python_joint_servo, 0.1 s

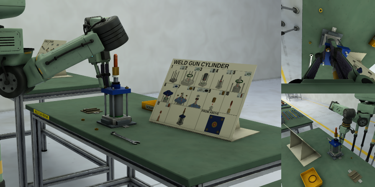R joints 45 114 -75 116 -69 96 -32, 626 109 171, 10 -10 -99, 96 28 7, 13. Torso joints 570. Base. Camera -193 -1353 408, 56 81 -17, 82 -57 0
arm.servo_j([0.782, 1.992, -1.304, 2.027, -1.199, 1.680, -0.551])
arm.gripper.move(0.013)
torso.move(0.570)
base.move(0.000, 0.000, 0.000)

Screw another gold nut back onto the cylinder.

arm.servo_j([0.781, 1.996, -1.309, 2.030, -1.204, 1.674, -0.532])
arm.gripper.move(0.007)
